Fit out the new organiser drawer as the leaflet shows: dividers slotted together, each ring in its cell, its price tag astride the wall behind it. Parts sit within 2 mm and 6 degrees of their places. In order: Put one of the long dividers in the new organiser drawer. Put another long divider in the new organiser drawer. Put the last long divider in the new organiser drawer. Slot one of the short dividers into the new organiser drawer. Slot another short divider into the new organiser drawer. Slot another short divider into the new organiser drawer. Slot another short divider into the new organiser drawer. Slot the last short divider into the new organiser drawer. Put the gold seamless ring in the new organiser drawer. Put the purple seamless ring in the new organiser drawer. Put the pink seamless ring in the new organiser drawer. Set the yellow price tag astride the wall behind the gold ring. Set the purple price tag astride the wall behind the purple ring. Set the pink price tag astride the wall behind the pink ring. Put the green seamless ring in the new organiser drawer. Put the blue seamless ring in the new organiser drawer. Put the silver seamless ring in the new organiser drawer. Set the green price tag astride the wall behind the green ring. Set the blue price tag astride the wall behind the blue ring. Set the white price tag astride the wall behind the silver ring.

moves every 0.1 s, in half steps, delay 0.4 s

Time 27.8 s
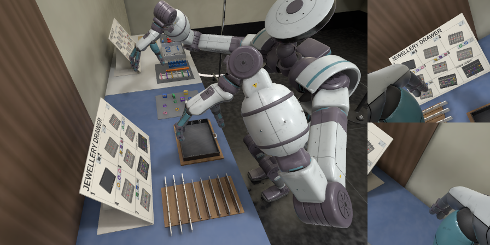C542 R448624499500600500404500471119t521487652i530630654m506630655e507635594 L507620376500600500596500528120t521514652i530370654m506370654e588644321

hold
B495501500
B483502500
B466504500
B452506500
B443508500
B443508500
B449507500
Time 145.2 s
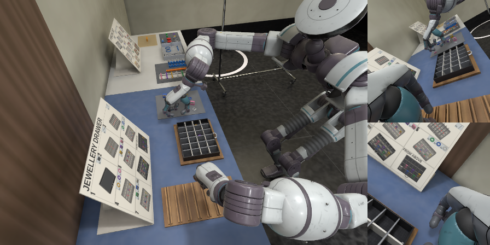C542 R480670455501600498403501475017t524532633i526584635m509554592e527625575 L511659344489598518551521416002t522457653i524426655m509445592e627654326

R477528525501500501500
R490522507
hold
R500500500
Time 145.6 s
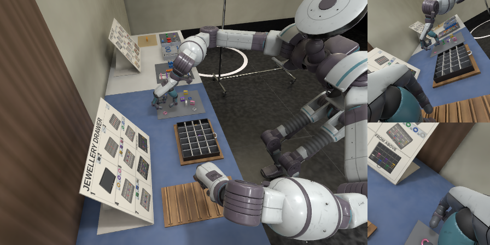C542 R465671471500600499403500475017t524532633i526584635m509554592e532626585 L511659344489598518551521416002t522457653i524426655m509445592e627654326

hold
hold
R501512501
R503524500
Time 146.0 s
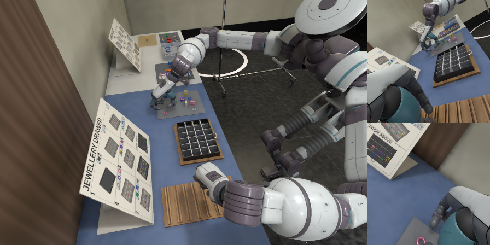C542 R463675472500600500403500475017t524532633i526584635m509554592e532628587 L511660344489598518551521416002t522457653i524426655m509445592e627654326

R503532500
R501530499
R500526500
R500518500e500500500
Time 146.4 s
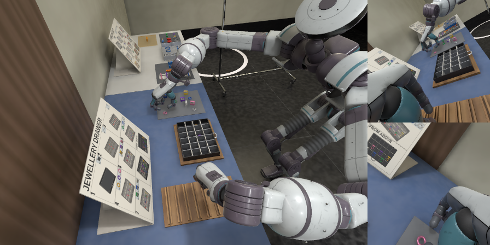C542 R463676473500600500403500475017t524532633i526584635m509554592e533628587 L511659344489598518551521416002t522457653i524426655m509445592e627654326

hold
R500502500
hold
hold
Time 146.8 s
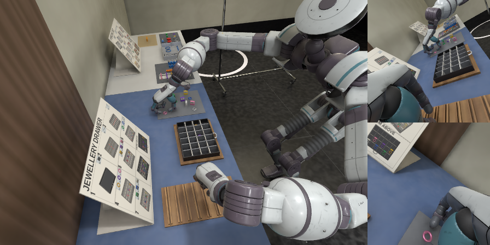C542 R464682473500600500403500475017t524532633i526584635m509554592e533631587 L511660344489598518551521416002t522457653i524426655m509445592e627654326

Rt500504500i500497500
Rt500505500i500495500
hold
Ri500495501
Rt500501500i500496501
Rt500501500i501495500
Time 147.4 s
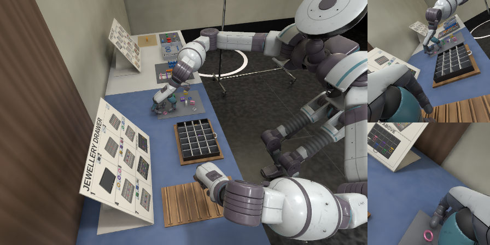C542 R464682473500600500403500475016t524533633i526583635m509554592e533631587 L511659344489598518551521416002t522457653i524426655m509445592e627654326

Rt500502500i501494500
Rt500503500i501495500
Rt500504500i500495500
Rt500501499i500499499
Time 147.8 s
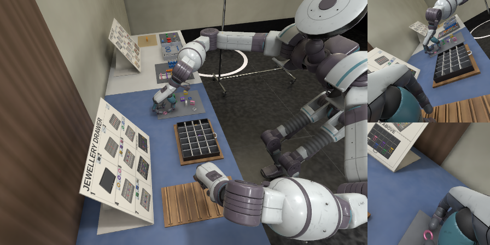C542 R463682473500600500403500475009t524537633i526577636m509554592e533631587 L511659344489598518551521416002t522457653i524426655m509445592e627654326

Rt500502498i500498498m500500497
Rm500499496
R500498500m500500496
R500492500m500500496
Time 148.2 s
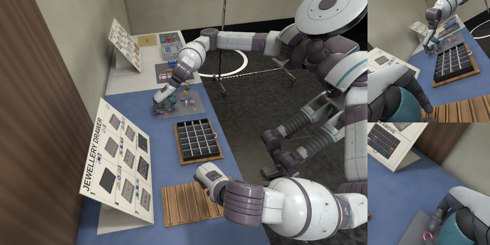C542 R464682473500600500403500475005t524538634i527573636m509554592e533631587 L511659344489598518551521416002t522457653i524426655m509445592e627654326

R500478500
R500458500m500500497
R511450485
R527454459
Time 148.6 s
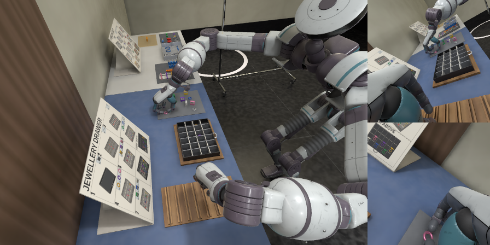C542 R464682473500600500403500475005t524538633i527573635m509554589e533631587 L511660344489598518551521416002t522457653i524426655m509445592e627654326

R545472433499500499500e480484457
R556486415e477488449
R565496408499500499500e475494439
R569498404e473500426
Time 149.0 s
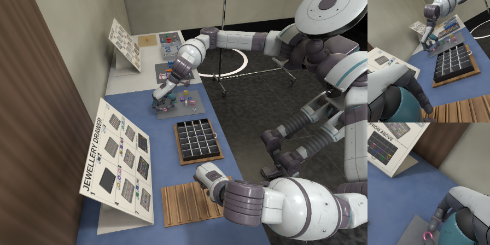C542 R464675472500600500403499475005t524538633i527573635m509554585e532628587 L510659344489598518551521416002t522457653i524426655m509445592e627654326

R568498402499500499500e474500425
R567500404499500499500e477500425
R567502404499500499500t501502499e478500417
R568500402497500500500e481500414
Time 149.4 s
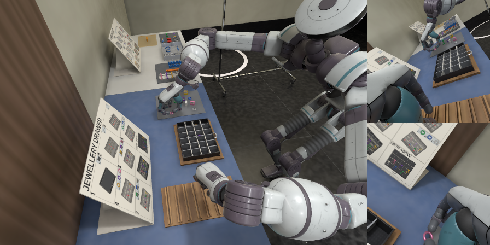C542 R475672457500600499403500475005t524538633i527573635m509554585e528626577 L511660344489598518551521416002t522457653i524426655m509445592e627654326

R571502402e483502412
R569500404497500500500t500503499i500497499m500501499e487500407
R565502408e490500410
R559504415499500499500e493502415
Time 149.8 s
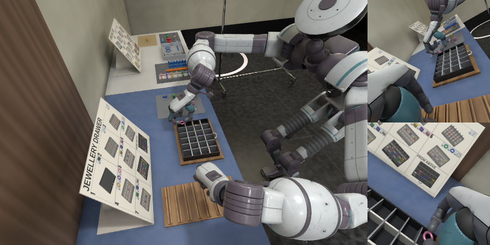C542 R489671437501600497403500475005t524538633i527573635m509554585e524626561 L510659344489598518551521416002t522457653i524426655m509445592e627654326

R547510431e497504429
R529520456
R512520481
R504512496497500500500m500499501
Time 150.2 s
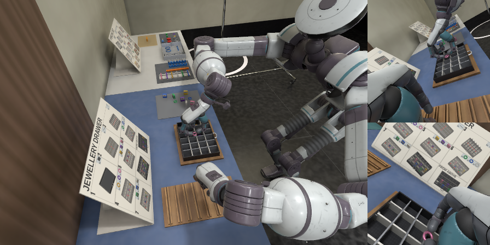C542 R503672418501600496403500476006t524538633i527573635m509555584e521626543 L511659344489598518551521416002t522457653i524426655m509445592e627654326

hold
hold
hold
Rt500502499i500498499
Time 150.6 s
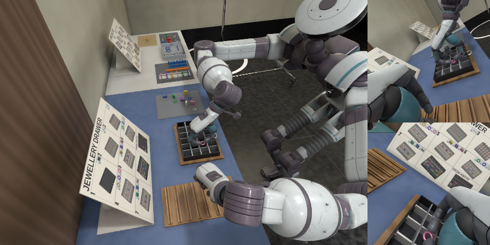C542 R510675408501600496403500475006t524538633i527573635m509555584e521628532 L511660344489598518551521416002t522457653i524426655m509445592e627654326

Rt500501500i500499500
Rt500499500i500501500
hold
Rt500498500i500502500
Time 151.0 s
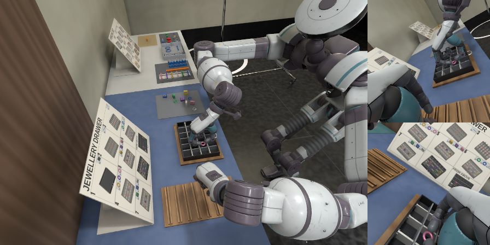C542 R510675408501600495403500475005t524538633i527573635m509554585e521628533 L511659344489598518551521416002t522457653i524426655m509445592e627654326

Rt500496500i499506500m500500503
Rt500494501i499509500m500500506
Rt500494500i499509500m500500506
Rt500498500m500500505
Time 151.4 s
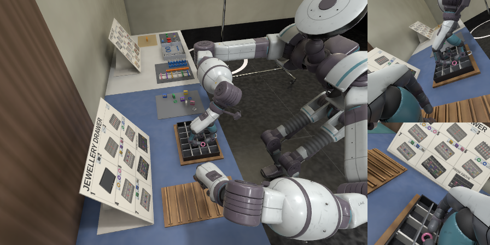C542 R510675408501600495403500475006t524538633i527573635m509554585e521628533 L511660344489598518551521416002t522457653i524426655m509445592e627654326

hold
R500496500
R499476501
R497454506500498500500
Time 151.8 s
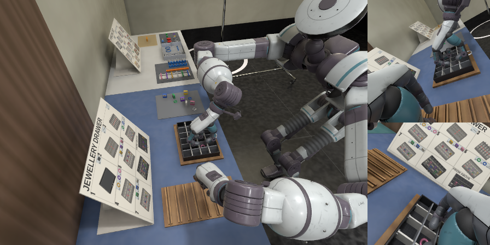C542 R510675408501600495403500475016t524532634i526582635m509554590e521628533 L511660344489598518551521416002t522457653i524426655m509445592e627654326

R496446531500492500500e500468535
R491454563503482500500e502472578
R484470594501474501500e508488616
R481488613500468500500e517504638
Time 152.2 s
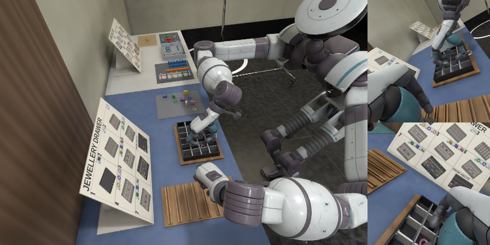C542 R510674408501600495403500475017t524532633i526585636m509554593e521628533 L510660344489598518551521416002t522457653i524426655m509445592e627654326

R481500621501466499500e526512646
R481502618501466499500e536512647
R482502617501466499500e543512637
R481500618500466500500e551508631
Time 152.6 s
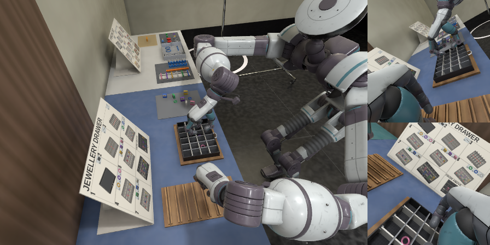C542 R508664419501600496406499465017t524532633i526585636m509554593e521623546 L511660344489598518551521416002t522457653i524426655m509445592e627654326

R480502620501466501500e558508632
R478500621500466500500e565504625
R481502621501466499500
R483502620501466499500
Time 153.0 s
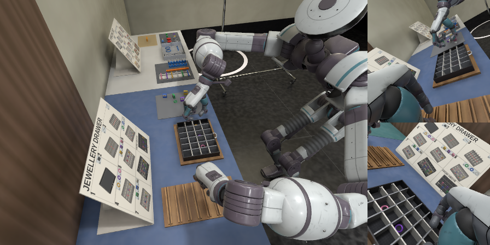C542 R504664442501600497417499444017t524532633i526585636m509554593e527625574 L510659344489598518551521416002t522457653i524426655m509445592e627654326

R484502618503466500500
R483500620501466499500
R481500621501464499500e567498575
R478498618501466499500e564496567
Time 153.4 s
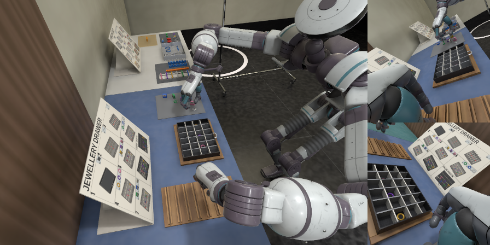C542 R500664466500600498433499426017t524532633i526585636m509554593e539626599 L511659344489598518551521416002t522457653i524426655m509445592e627654326

R478500613503468500500e555498553
R480500601503470500500e546502542
R487504580501476499500
R490500556501484499500
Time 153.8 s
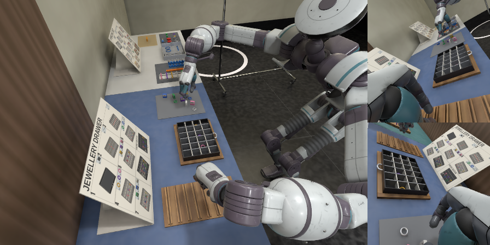C542 R496664490500600499452499412017t524532633i526585636m509554593e553627617 L511660344489598518551521416002t522457653i524426655m509445592e627654326

R496500529501492499500
hold
hold
hold
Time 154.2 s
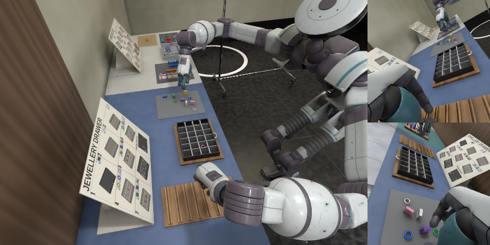C542 R493664510499600499471499404017t524532633i526585636m509554593e563627626 L511660344489598518551521416002t522457653i524426655m509445592e627654326

R499500501
Rt500499501i499501502
Rt501493510i498510512
Rt500477519i496527518
